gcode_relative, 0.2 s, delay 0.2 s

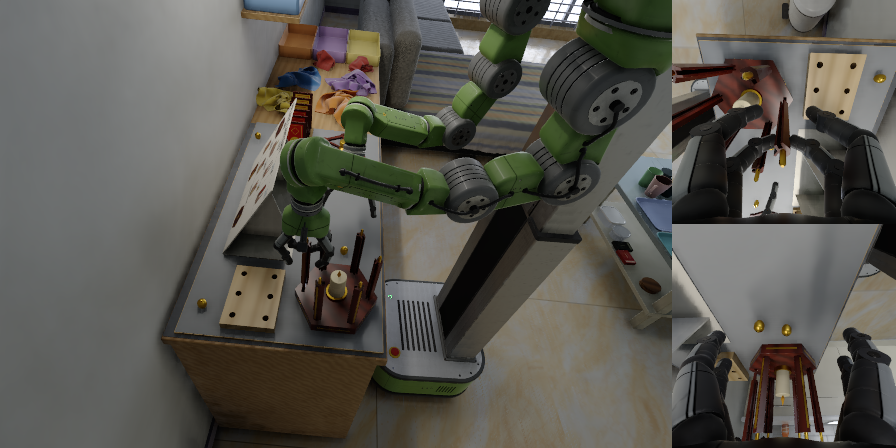R 406 13 926, 2 43 -90, -100 4 0, 126, tips 19 -74 147, 18 74 147, -18 74 147, -18 -74 147. L 505 254 1013, 0 0 -100, 100 -3 0, 47, tips 18 31 147, 18 -31 146, -18 -13 143, -18 13 142. Base. Camera 475 736 1645, -4 -68 -74, -100 -3 8

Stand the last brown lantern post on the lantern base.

T2 G91 G1 X1.7 Y-0.3 Z-2.9 A0.0 B0.0 C0.0 S46.6
